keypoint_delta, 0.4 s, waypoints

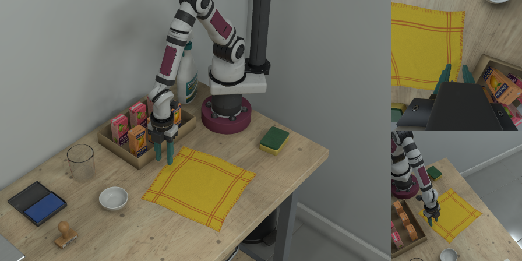R -98 1284 1322, 0 100 0, -88 0 47, 28. Camera 2245, 0 66 75, 100 0 0

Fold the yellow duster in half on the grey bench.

R496547505498500497499500498
